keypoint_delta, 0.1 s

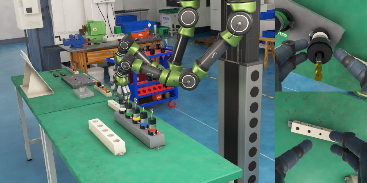R -140 580 2238, 0 100 0, 72 0 -69, 26, tips 0 -22 145, 12 21 147, -12 21 146. L -130 644 1976, 0 100 0, -73 0 69, 39, tips 0 28 145, 12 -28 147, -12 -28 147. Base. Camera 781, -2 29 96, 100 6 0

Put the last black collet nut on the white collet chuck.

R500500500497499503504500497i500500500m500500500 L501458499493500506505500495t500504500i500495500m500496500
